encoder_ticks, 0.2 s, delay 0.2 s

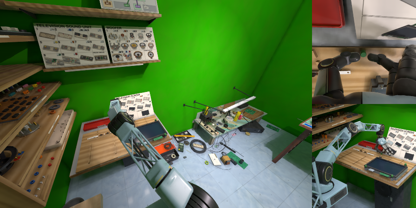R joints -23 74 -38 42 33 73 90, 970 157 30, 0 -9 -100, -1 -100 9, 18, tips 0 -22 158, 30 119 162, 0 20 160, -30 125 157. Torso joints 507. Base. Camera 22 167 840, 77 -34 -54, -40 -91 0
1781,2891,1613,2522,2428,2875,3069,18,0,-22,158,30,119,162,0,20,160,-30,125,157,507,0,0,2048

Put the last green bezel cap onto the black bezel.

1781,2892,1613,2526,2429,2871,3068,13,0,-19,158,30,124,157,0,16,160,-30,125,156,507,0,0,2048
